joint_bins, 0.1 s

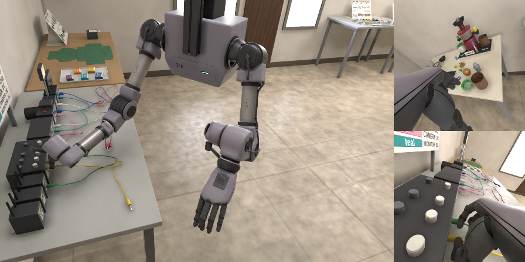R joints 31 4 48 -33 -99 148, 509 -441 53, 19 -27 -94, -80 -60 1, 8, tips 15 31 108, 22 63 109, 5 44 67, -12 41 60, -27 39 54. L joints 19 13 118 13 -99 6, 522 322 262, 0 0 -100, -100 0 0, 96, tips 15 12 123, 26 -106 124, 5 -106 125, -16 -106 122, -40 -102 103. Torso joints 587. Base. Camera 1006 509 897, -73 -37 -57, -49 87 6

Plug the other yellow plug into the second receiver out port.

120 127 149 126 123 119 17 128 128 128 128 128 128 128 129 129 128 128 128 128 128 128 128 128 128 128 128 128 255 128 128 128 128 128 128 128 128 128 128 128 128 128 128 128 128 128 128 128
